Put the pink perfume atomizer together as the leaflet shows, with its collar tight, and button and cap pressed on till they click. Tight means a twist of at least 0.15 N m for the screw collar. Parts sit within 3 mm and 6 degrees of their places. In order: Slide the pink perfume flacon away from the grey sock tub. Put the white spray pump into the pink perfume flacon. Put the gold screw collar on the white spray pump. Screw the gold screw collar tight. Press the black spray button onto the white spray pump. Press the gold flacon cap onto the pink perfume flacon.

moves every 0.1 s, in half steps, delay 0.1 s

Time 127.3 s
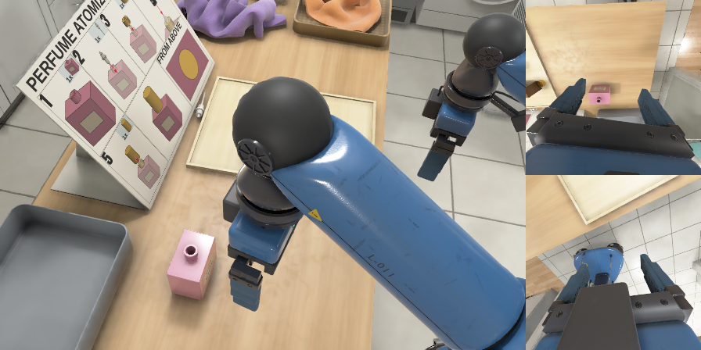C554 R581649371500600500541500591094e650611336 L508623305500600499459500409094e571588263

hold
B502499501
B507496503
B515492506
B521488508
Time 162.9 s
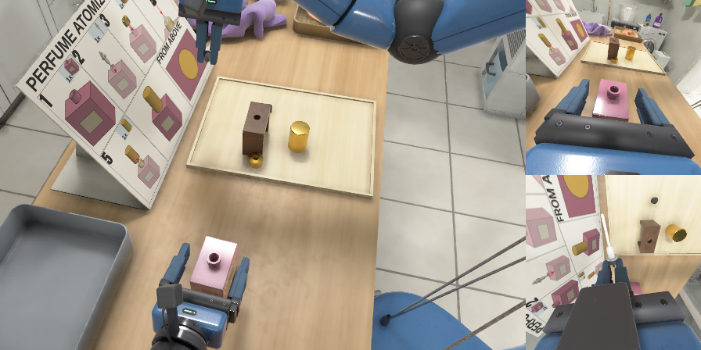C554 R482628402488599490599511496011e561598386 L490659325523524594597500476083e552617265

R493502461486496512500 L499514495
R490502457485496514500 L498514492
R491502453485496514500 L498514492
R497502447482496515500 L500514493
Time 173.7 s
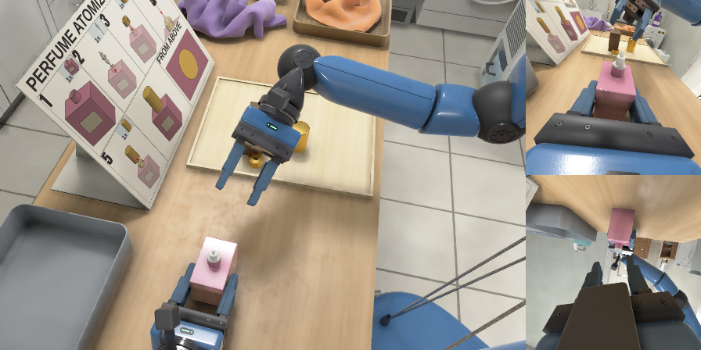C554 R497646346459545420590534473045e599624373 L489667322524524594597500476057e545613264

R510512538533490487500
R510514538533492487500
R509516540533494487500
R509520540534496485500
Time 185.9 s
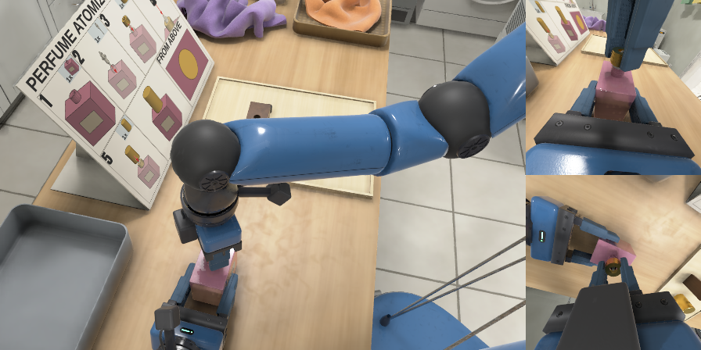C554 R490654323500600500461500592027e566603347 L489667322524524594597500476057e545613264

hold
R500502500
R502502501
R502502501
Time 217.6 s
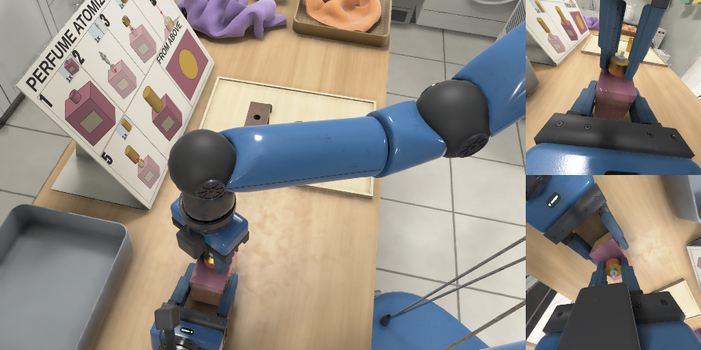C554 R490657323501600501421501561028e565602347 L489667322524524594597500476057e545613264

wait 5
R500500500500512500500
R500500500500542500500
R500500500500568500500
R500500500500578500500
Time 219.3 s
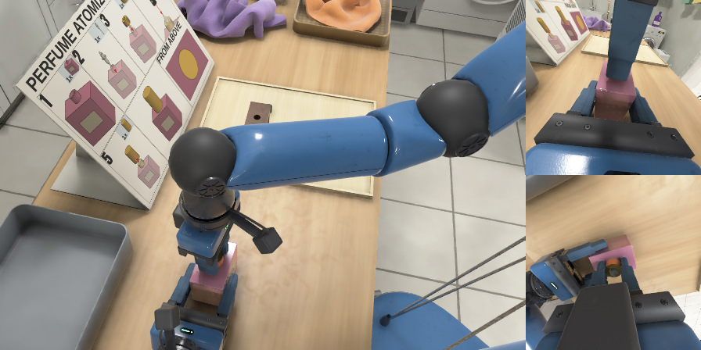C554 R490657323502600499549500587028e565602347 L489667322524524594597500476057e545613264

R500500500502576501500
R500500500502576501500
R500500500500578500500
R500500500500578500500
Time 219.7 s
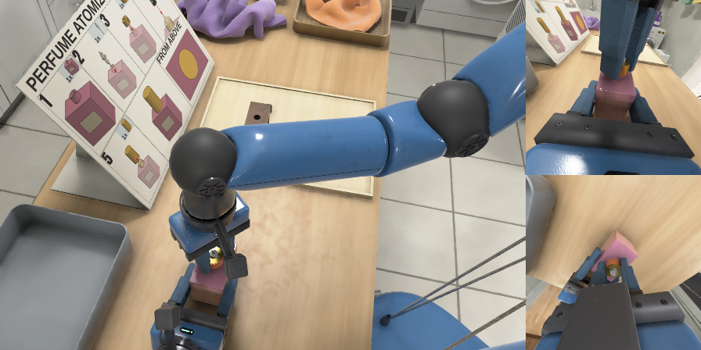C554 R490657323501600499589500545028e566603347 L489667322524524594597500476057e545613264

R500500500500578500500
R500500500500578500500
R500500500500576500500
R500500500500576500500
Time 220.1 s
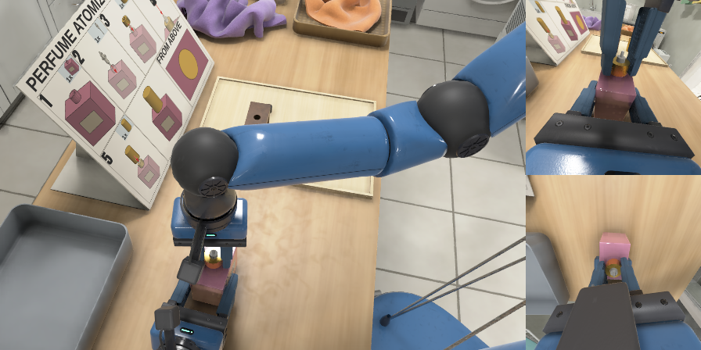C554 R489657323500600498600500494028e566603348 L489667322524524594597500476057e545613264

R500500500500578500500
R500500500500566500500
R500498500500534500500
hold
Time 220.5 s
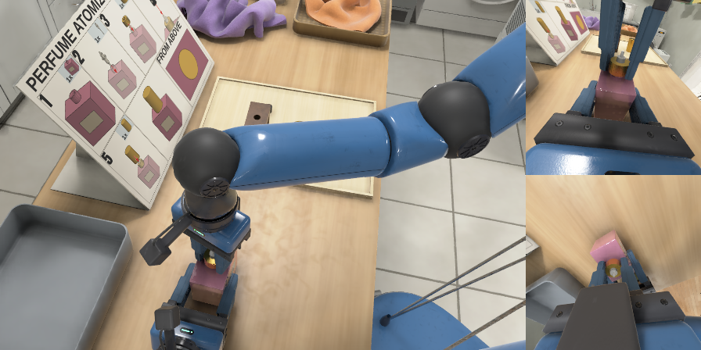C554 R489657323499600499582500442028e566603348 L489667322524524594597500476057e545613264

hold
R500500500500500500515
hold
hold
hold
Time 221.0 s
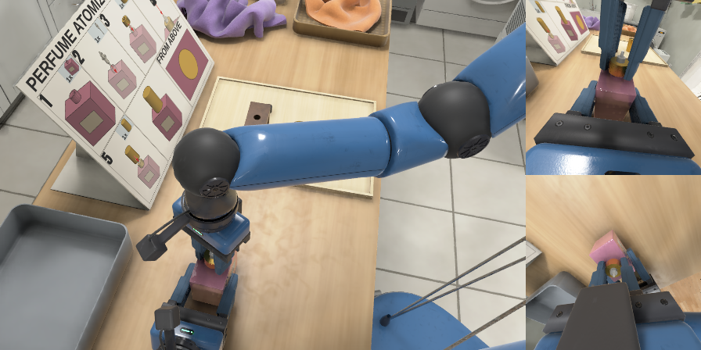C554 R489657323499600499579500439033e566603348 L489667322524524594597500476057e545613264

hold
hold
hold
R502498501500484500500
R502498501500442500500
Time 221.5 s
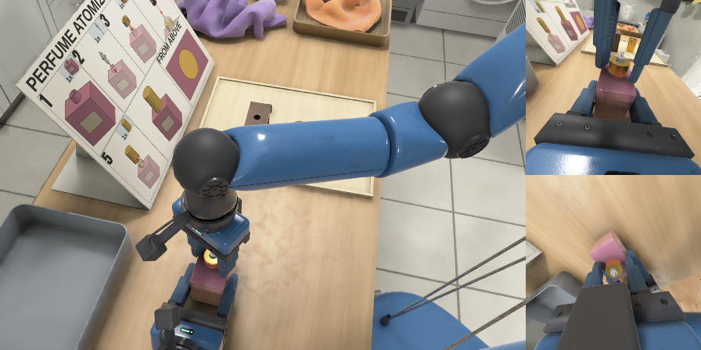C554 R489657323499600499582500443043e566603348 L489667322524524594597500476057e545613264

R501500498500406500500
R501500498500396500500
R500500500500394500500
R500500500500394500500
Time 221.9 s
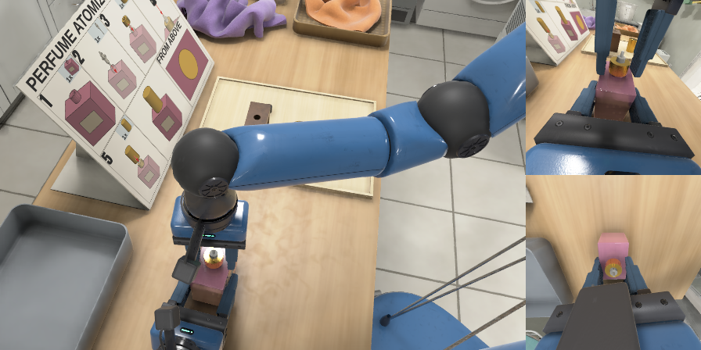C554 R490657323500600499600500505043e566603348 L489667322524524594597500476057e545613264

R500498500500394500500
R502498501500394500500
R502500501500394500500
R502500501500394500500
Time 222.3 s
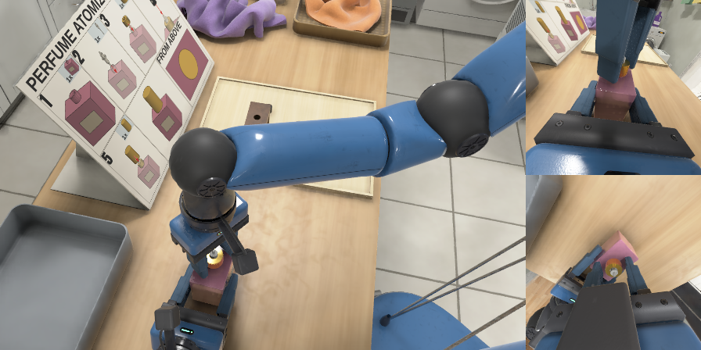C554 R490657323501600499557500582043e566603347 L489667322524524594597500476057e545613264

R500500500500394500500
R500500500500394500500
R500498500500394500500
R500498500500394500500
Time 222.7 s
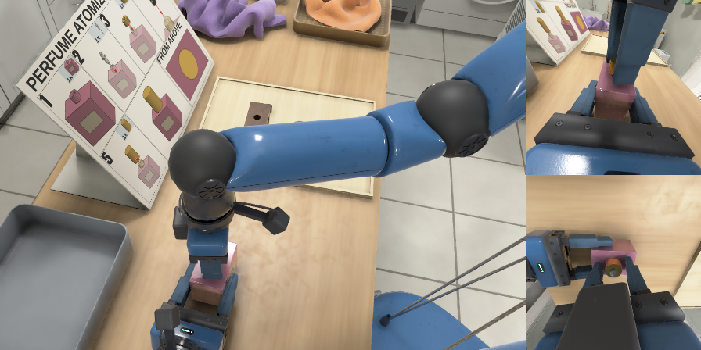C554 R490657323501600500489500599043e565602347 L489667322524524594597500476057e545613264

R500500500500394500500
R502500501500400500500
R503498499500436500500
R501500498500476500500
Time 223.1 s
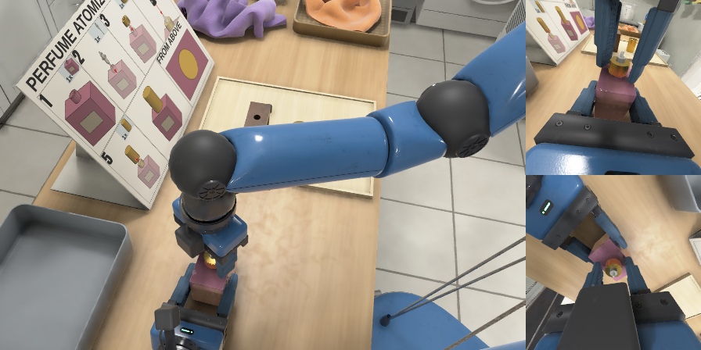C554 R490657323501600501424500565043e565602347 L489667322524524594597500476057e545613264

R500500500
hold
hold
R500500500500502500495
hold
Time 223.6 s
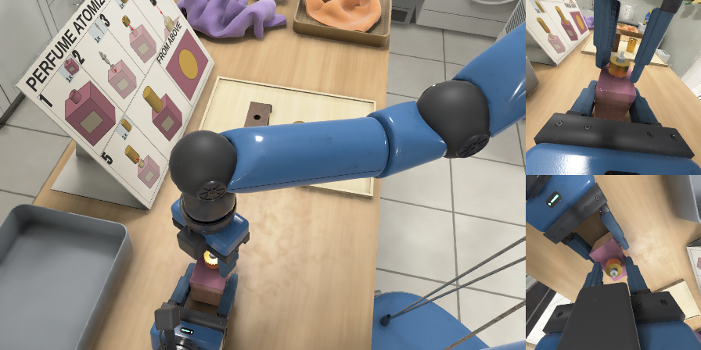C554 R490657323501600501421500561043e565602347 L489667322524524594597500476057e545613264

hold
R500498500500500500495
hold
R502500501500500500495
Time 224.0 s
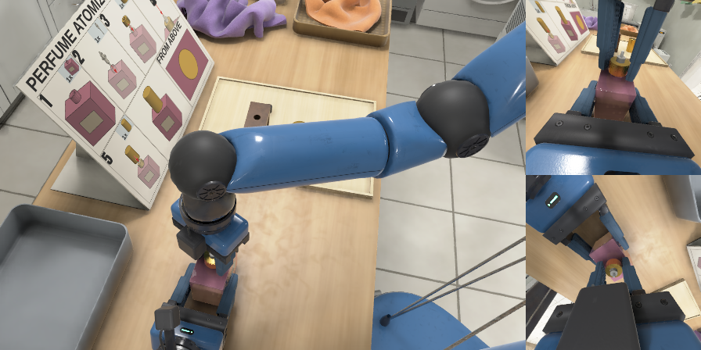C554 R490657323501600501421500561032e565602347 L489667322524524594597500476057e545613264

hold
R502500501500500500495
hold
hold
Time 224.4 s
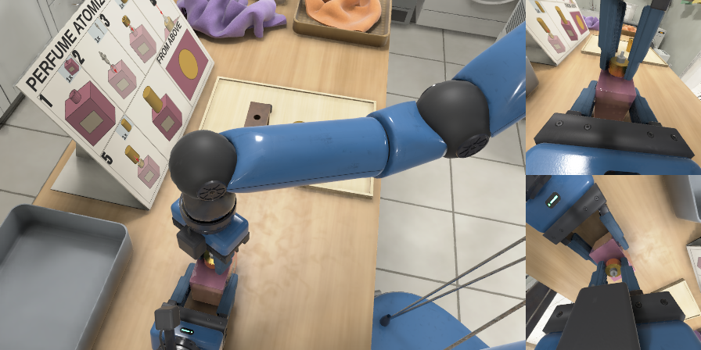C554 R490657323501600501421500561028e566603347 L489667322524524594597500476057e545613264

R500500500
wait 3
R500500500500514500500
R500500500501542498500
R500500500501564498500
R500500500500572500500
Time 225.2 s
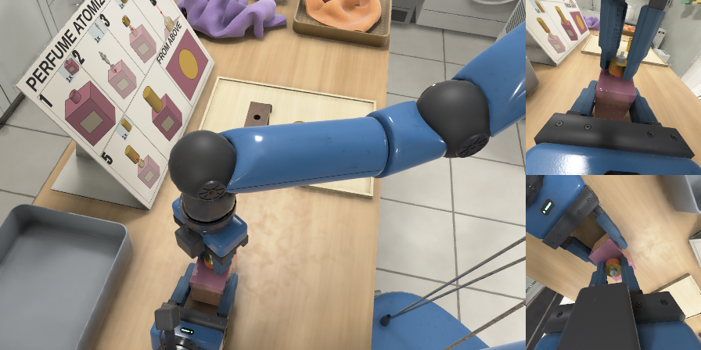C554 R490657323502600501431500572028e565602347 L489667322524524594597500476057e545613264

R500500500500572500500
R500500500500572500500
R500500500500572500500
R500500500500572500500
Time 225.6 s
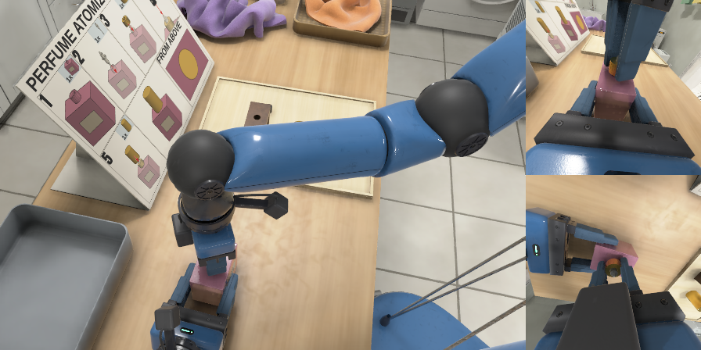C554 R490657323502600500486500599027e565602347 L489667322524524594597500476057e545613264

R500500500500572500500
R500500500502558501500
R500500500502530501500
hold
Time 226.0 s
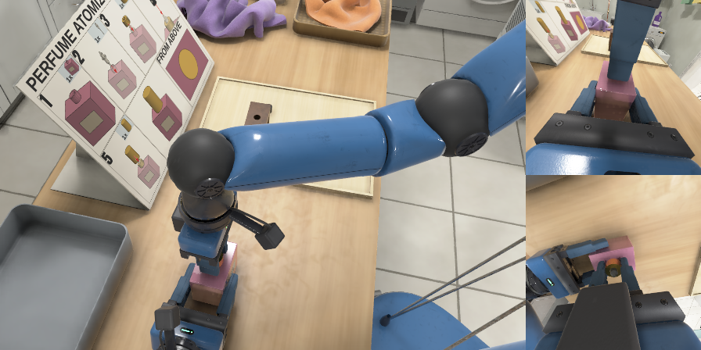C554 R490657323502600499530500595028e565602347 L489667322524524594597500476057e545613264

hold
R500500500500500500515
hold
hold
hold
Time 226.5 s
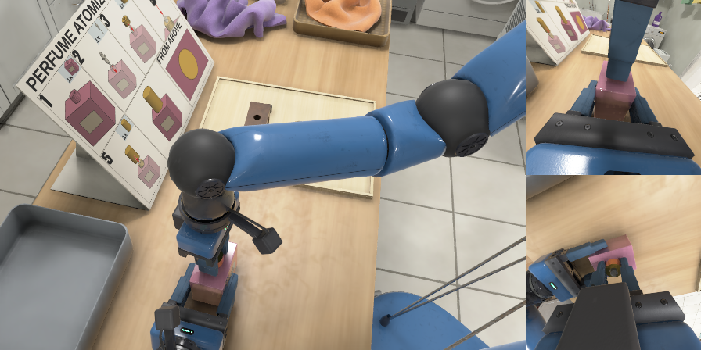C554 R490657323502600499534500594029e565602347 L489667322524524594597500476057e545613264

hold
hold
hold
R502498501500500500495
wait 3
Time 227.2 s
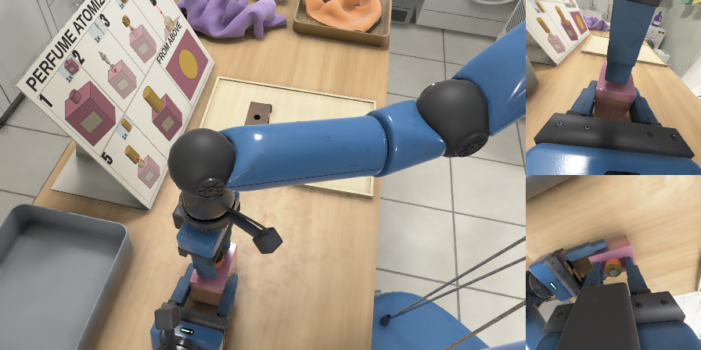C554 R490657323502600499534500594043e565602347 L489667322524524594597500476057e545613264

R500500500500500500495
hold
R500500500500500500495
hold
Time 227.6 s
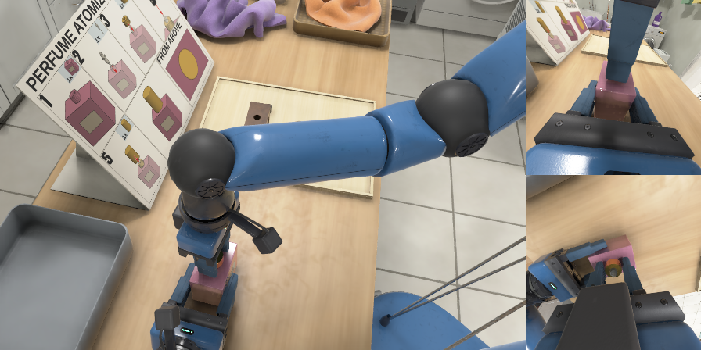C554 R490657323502600499534500594029e565602347 L489667322524524594597500476057e545613264

R500498500500500500495
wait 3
R500498500500500500495
hold
hold
R500498500500506500500
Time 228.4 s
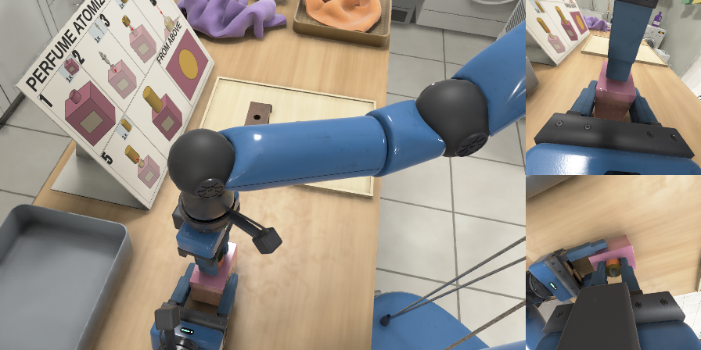C554 R490657323502600499534500594027e565602347 L489667322524524594597500476057e545613264

R500498500500518500500
R500498500500526500500
R500498500500530500500
R500498500502530501500
